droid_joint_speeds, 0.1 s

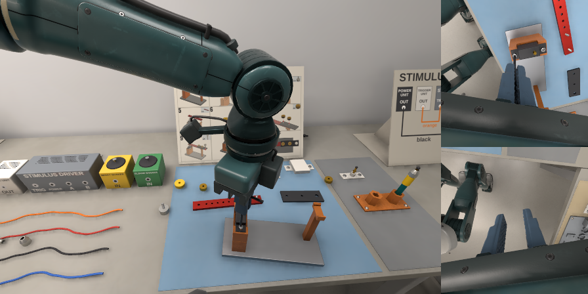R joints 85 114 -46 137 -58 114 13, 179 -397 1080, -1 0 -100, 30 -95 0, 26. L joints 128 1 -108 102 126 -69 141, 326 -69 1015, 0 0 -100, 80 -59 0, 3. Torso joints 360. Base. Head -6 37. Camera 116 -9 1302, 79 -8 -60, -10 -100 0

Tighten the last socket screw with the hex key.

[0.00, 0.00, 0.00, 0.00, 0.00, 0.00, 0.00, 0.76, -0.02, -0.01, -0.02, 0.01, -0.02, 0.02, 0.01, 1.00, 0.000, 0.000, 0.000, 0.00, 0.00, 0.00]
